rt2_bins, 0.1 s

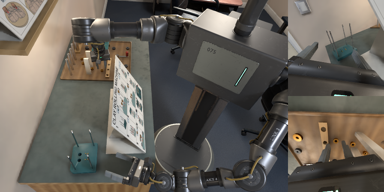R 140 -671 52, -8 -9 -99, 77 -64 0, 36. L 600 -182 121, 29 -96 0, -83 -25 -50, 110. Base. Camera 808 41 920, -56 -31 -77, -56 83 7

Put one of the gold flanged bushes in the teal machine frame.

0 128 128 123 128 128 128 171 128 128 128 128 128 128 0 128 128 128
